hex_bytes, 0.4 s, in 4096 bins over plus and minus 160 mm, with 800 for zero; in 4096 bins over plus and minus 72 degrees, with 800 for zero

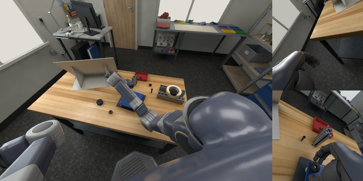R -71 574 494, 0 100 0, 54 0 84, 33, tips 17 21 124, 24 70 125, 6 70 125, -10 41 58, -22 41 53. L -595 495 16, 0 100 0, 50 0 -86, 73, tips 15 -3 125, 24 -91 126, 6 -91 126, -10 -40 66, -21 -39 60. Base. Head -30 50. Camera 1438, 0 76 65, 100 0 0

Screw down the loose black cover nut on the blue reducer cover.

80D7F37FD8087F826BA6C7F181780780080080080080B80D8027F88388077F58328008008008008008003D3800800800800800800800800800800800800800800800800800800800800
